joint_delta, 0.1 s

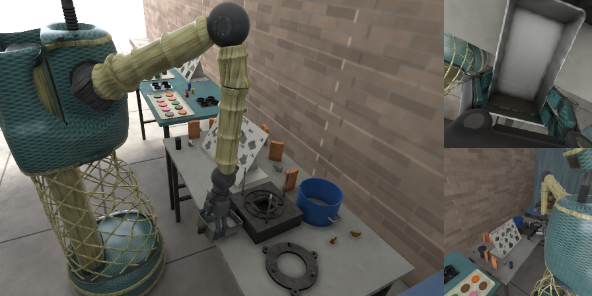R joints 130 35 -32 123 -34 -6 -18, 346 -591 66, -19 -2 -98, 11 -99 0, 88. Torso joints 706. Base. Camera 14 -1231 892, 41 73 -54, 88 -47 3

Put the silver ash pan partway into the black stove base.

R486501510492503505503488 B500500500
